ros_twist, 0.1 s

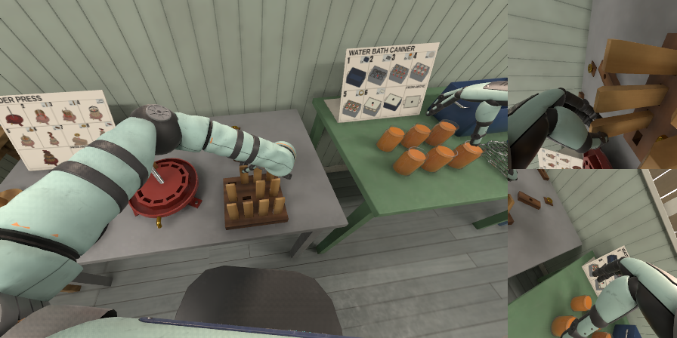R 443 -389 386, 8 -19 -98, 93 37 0, 81, tips 13 -10 103, 18 89 104, 3 90 105. L 496 70 127, -12 57 -81, -98 -20 0, 11, tips 13 -26 105, 21 -49 105, 6 -50 105. Base. Camera 112 3 645, 59 5 -81, 7 -100 -1

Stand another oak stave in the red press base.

right_twist: {linear: {x: 0.000, y: 0.000, z: 0.000}, angular: {x: 0.00, y: 0.00, z: 0.00}}
right_gripper: {position: 0.081}
right_thumb: {thumb_x: 0.000, thumb_y: 0.000, thumb_z: 0.000}
right_index: {index_x: 0.000, index_y: 0.000, index_z: 0.000}
right_middle: {middle_x: 0.000, middle_y: 0.000, middle_z: 0.000}
left_twist: {linear: {x: 0.000, y: 0.000, z: 0.000}, angular: {x: 0.00, y: 0.00, z: 0.00}}
left_gripper: {position: 0.007}
left_thumb: {thumb_x: -0.001, thumb_y: -0.043, thumb_z: -0.009}
left_index: {index_x: 0.000, index_y: 0.000, index_z: 0.000}
left_middle: {middle_x: -0.005, middle_y: 0.020, middle_z: -0.006}
cmd_vel: {linear: {x: 0.000, y: 0.000}, angular: {z: 0.00}}
